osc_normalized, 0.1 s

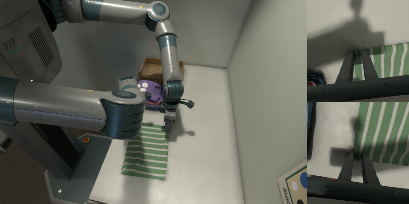R 414 81 14, 3 -6 -100, 8 -100 6, 20. L 587 92 14, -4 -5 -100, 8 -100 5, 20. Base. Camera 623 -424 772, -14 66 -74, 98 19 -1

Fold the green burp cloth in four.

[0.002, -0.009, 0.003, 0.000, 0.000, 0.000, 0.84, -0.001, -0.010, -0.003, 0.000, 0.000, 0.000, 0.84, 0.000, 0.000, 0.000]
